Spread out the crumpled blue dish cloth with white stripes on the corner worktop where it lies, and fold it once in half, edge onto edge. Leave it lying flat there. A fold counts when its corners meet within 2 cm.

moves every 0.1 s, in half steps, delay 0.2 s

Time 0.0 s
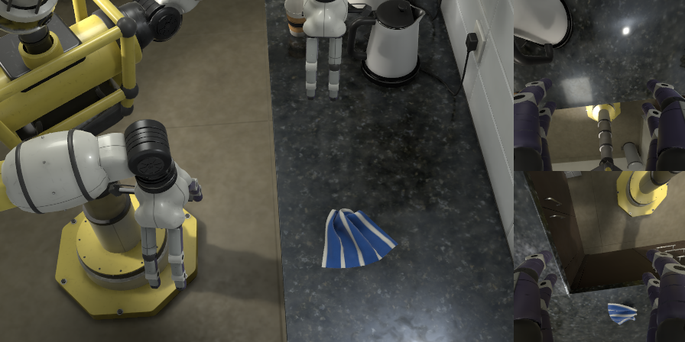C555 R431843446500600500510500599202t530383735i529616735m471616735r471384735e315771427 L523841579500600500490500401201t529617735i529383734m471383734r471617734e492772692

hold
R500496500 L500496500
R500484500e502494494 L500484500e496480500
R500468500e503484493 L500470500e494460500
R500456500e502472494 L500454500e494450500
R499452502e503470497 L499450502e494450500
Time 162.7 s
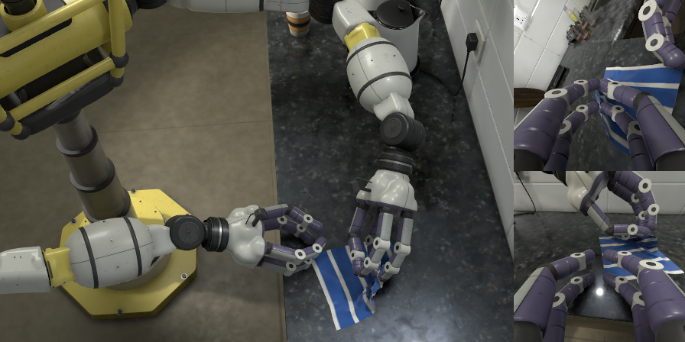C555 R510882461591540513515500401017t530479735i529521734m471520735r471479734e326820412 L545873437474550417455570556000t529510735i529491736m471490736r471514736e529817617

R488504493 L500514506493510482500
R487504490r500501500 L499514508493512482500
R487506490 L501516509495512481500
R489506491m500501500 L500514506495512481500
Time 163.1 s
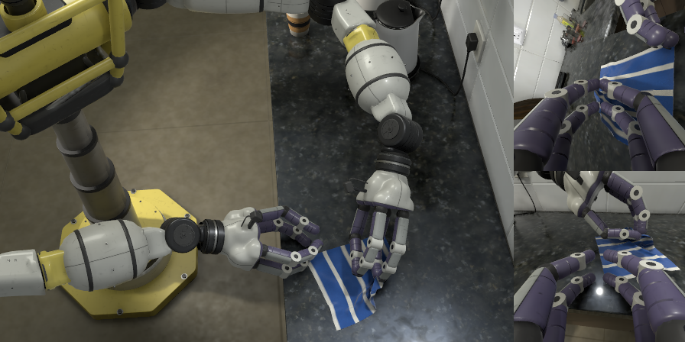C555 R507882460591540513515500401017t530479735i529521734m471520735r471479735e323820411 L544876438475550417471578556000t529510735i529491736m471490736r471514736e529820619

R488506493 L499516508495512481500e499508508
R488504493 L499518508493512480500e499506513
R487504490 L501514507493510482500e500512506
R489504491 L500516506494510482500
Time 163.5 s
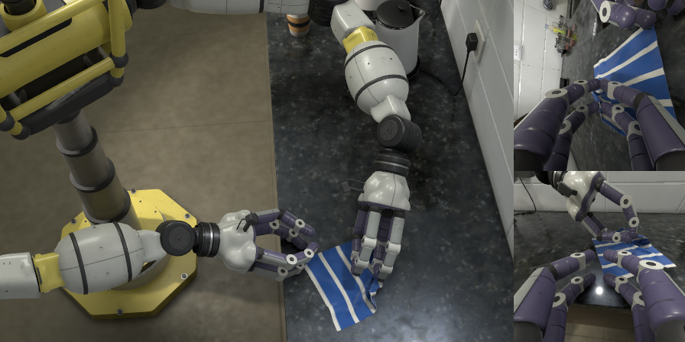C555 R505882458591540513515500401017t530479735i529521734m471520734r471479735e320821409 L544879440475550417489583554000t529510735i529491736m471490736r471514736e528823620

R494504493 L500508504496506490500
L499506502
hold
L500504500502500501500
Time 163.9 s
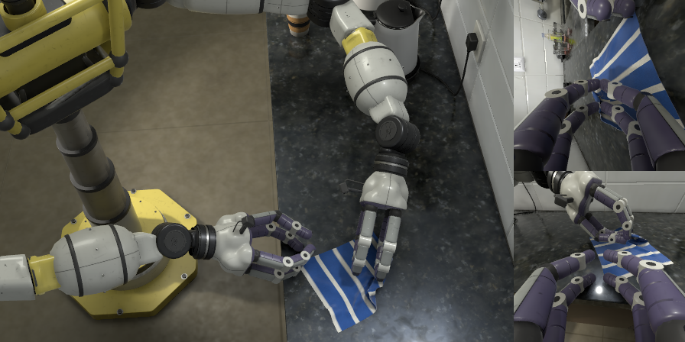C555 R503882457591540513515500401017t530479735i529521734m471521734r471479735e318820408 L544881441475550417501586551000t529510735i529491736m471489736r471514736e528825622

hold
hold
hold
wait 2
Rm500501501
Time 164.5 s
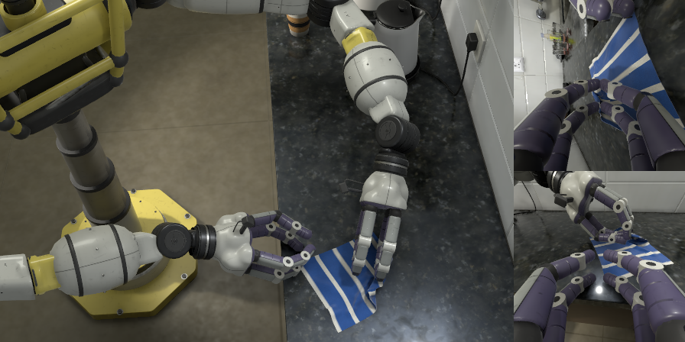C555 R503882457590540513515500401017t530479735i529521734m471521735r471479735e318820408 L544881441475550417501586551000t529510735i529491736m471489736r471514736e528824622

hold
hold
hold
hold
hold
hold
hold
hold
Rm500502500
hold
hold
hold
Rr500499500
hold
hold
hold
hold
Rm500501501
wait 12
Rm500501500
hold
hold
Rr500501500
hold
hold
hold
hold
hold
hold
L503502497503492512500
L506500496507486525500
Rm500501501r500500501 L506500496507484529500
L504502495507482529500
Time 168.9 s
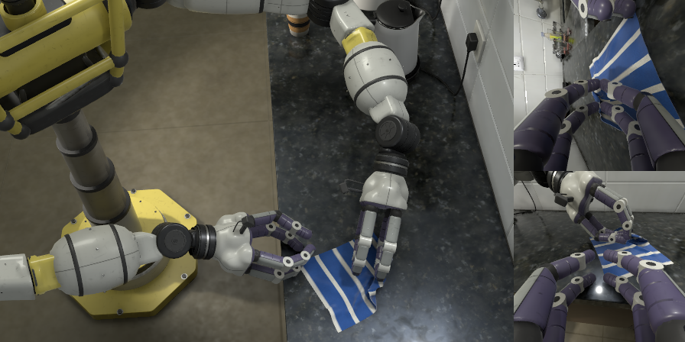C555 R503882457590540513515500401017t530479735i529521734m471521734r471479734e318820408 L544881441476550417497585552000t529510735i529491736m471489736r471514736e528824622

L505502493509482530500
R500506500 L507502494509484530500
Rr500499500 L507504494508484527500e500486494
L502504496507484525500
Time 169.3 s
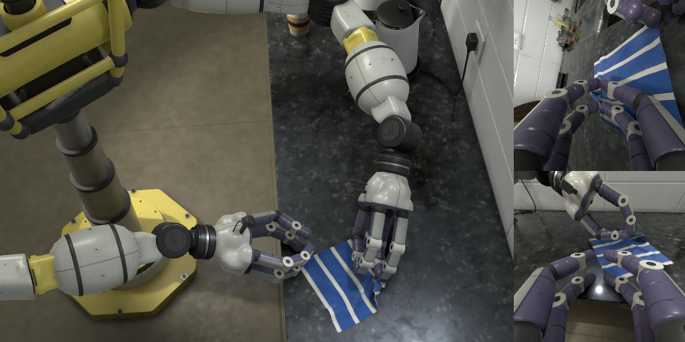C555 R503882457590540513515500401017t530479735i529521734m471521735r471480735e318820408 L546880440475550417473579555000t529510735i529491736m471489736r471514736e528823620

L502506496507486525500
Rr500499500 L502506496505486524500
L503506497505486524500
L502506496507486525500
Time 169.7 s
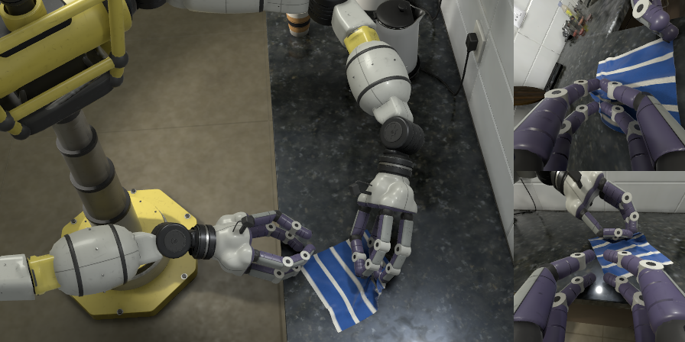C555 R503882457591540513515500401017t530479735i529521734m471521735r471480735e318820408 L547880439475550417453568556000t529510735i529491736m471489736r471513736e529820619

L502508496506484526500
Rm500501500r500499500 L499508497504484526500
L498506499504484526500
L500506500504484528500
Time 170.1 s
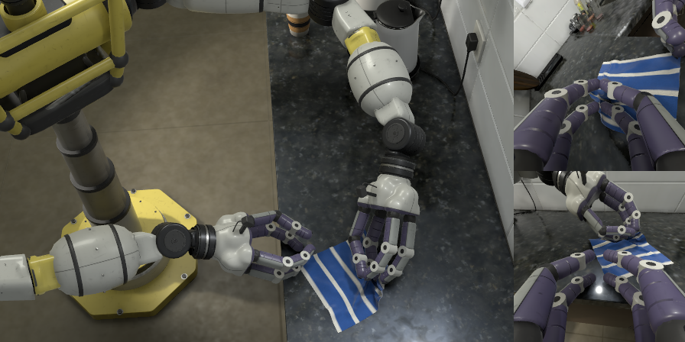C555 R503882457591540513515500401017t530479735i529521734m471521735r471479735e318820408 L547880438475550417436556553000t529510735i529491736m471489736r471513736e529819618

Rr500499500 L500506500504484528500e499520502
Rm500501500 L500506500503484529500
L503506499502484531500
Rm500500499 L507508499502484531500e497530501
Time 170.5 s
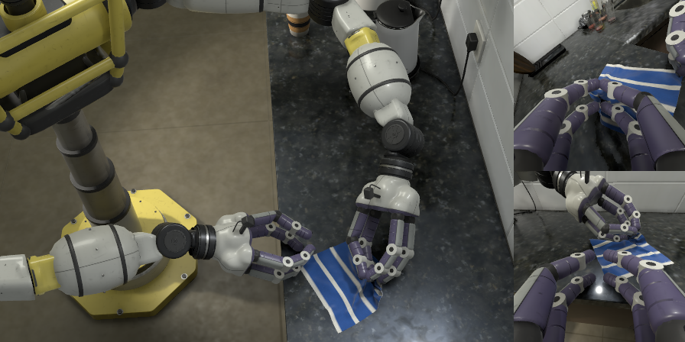C555 R503882457591540513515500401017t530479735i529521734m471521735r471479735e318820408 L547881438475548416421539546000t529510735i529491736m471489736r471514736e529821618

Rm500501500 L509508499501484533500e497532503
Rm500500501 L509510499501484533500e497532503
Rm500500501 L512510497503488529500e493536497
L517510496503490523500e493536491
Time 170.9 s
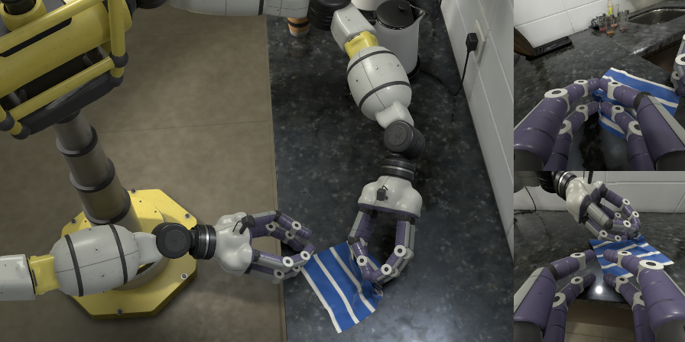C555 R503882457591540513515500401017t530479735i529521734m471521734r471479734e318820408 L548881438474544414409518536000t529510735i529491736m471489736r471513736e528825619

L522508494500492515500e495530487
L523508492500496506500e495520487
L523508492
L525508493
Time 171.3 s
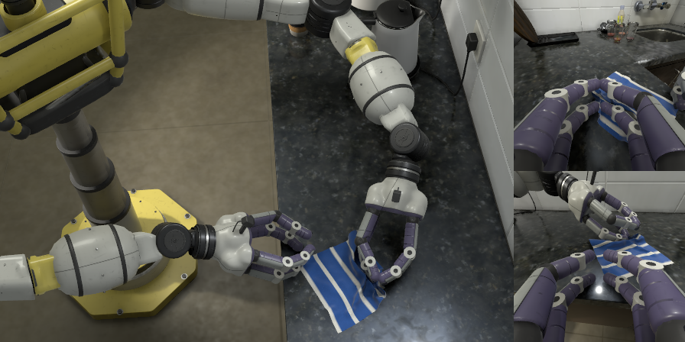C555 R503882457591540513515500401017t530479735i529521734m471521735r471479734e318820408 L551881437473541413404501530000t529510735i529491736m471489736r471514736e527831617

Rr500501500 L526508494500498500500
L522508494
L515508495
hold
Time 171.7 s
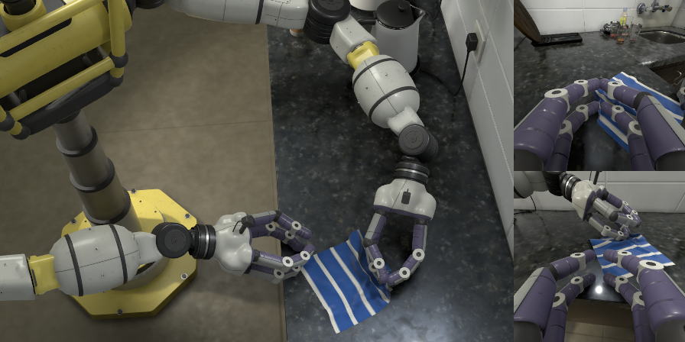C555 R503882457591540513515500401017t530479735i529521734m471521735r471479734e318820408 L556881436473540413404500530000t529510735i529491736m471489736r471514736e526833614

hold
hold
hold
hold
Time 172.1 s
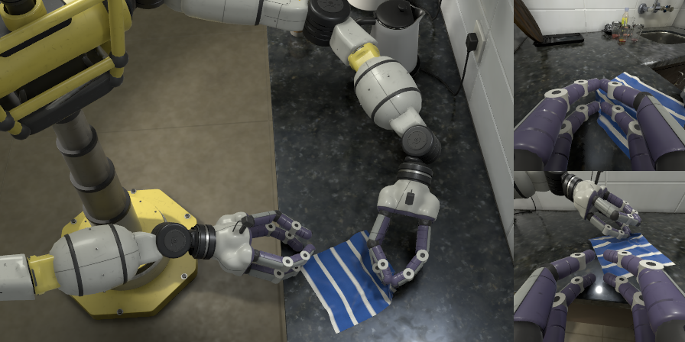C555 R503882457591540513515500401017t530479735i529521734m471521735r471479734e318820408 L558881435473540412404500529000t529510735i529491736m471489736r471514736e526834612

hold
hold
hold
hold
hold
hold
Rr500500501
hold
Rm500500499
hold
hold
hold
Rm500500501r500499500
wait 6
Rr500499499
hold
hold
Rm500501500 L507508499t500477488i500535482m500537481r500464482
Rr500500501 L512508498t500489493i500519489m500521488r500479489
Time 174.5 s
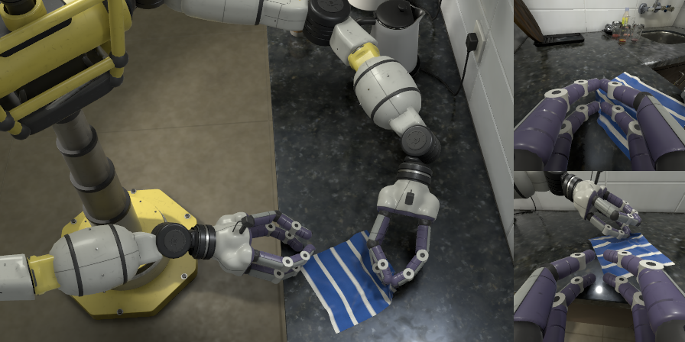C555 R503882457590540513515500401017t530479735i529521734m471520734r471479734e318820408 L558881435474540412404500529000t529510735i529491736m471489736r471514736e526833613

Rm500501501r500501501 L512508497t500511498i500492497m500494496r500504496
L510508496t500522500i500479499m500479499r500520499
Rm500501501 L510506496t500520500i500475501m500474500r500523500
L512504497t500514501i500480502m500474502r500523502
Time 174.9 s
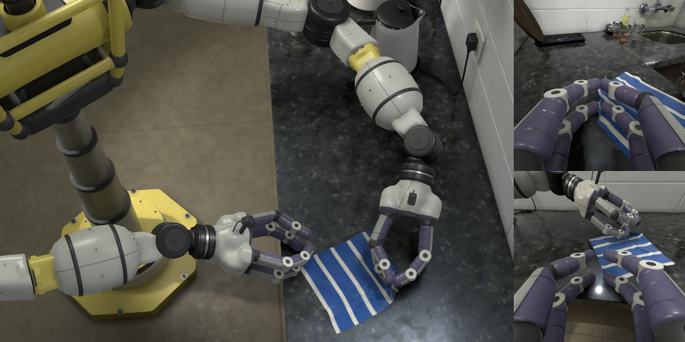C555 R503882457590540513515500401017t530479735i529521734m471521734r471479734e318820408 L559882435473540412404500529000t529513734i529491733m471489734r471514734e526834611

L510506496m500481501r500515501
L510506496m500488501r500510501
Rm500502500 L510506498r500506501
L512504497m500497501
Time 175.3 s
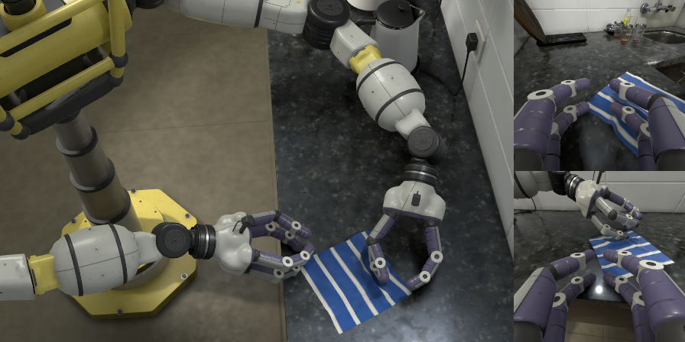C555 R503882457590541513515500401017t530479735i529521734m471521735r471479735e318820408 L562882434473540412404500529042t529534735i529466735m471462734r471537734e525834609

L515502495m500500501r500501501
L519502495m500502501r500498501
L520500493m500504500r500495500
L523500492m500504500r500494500
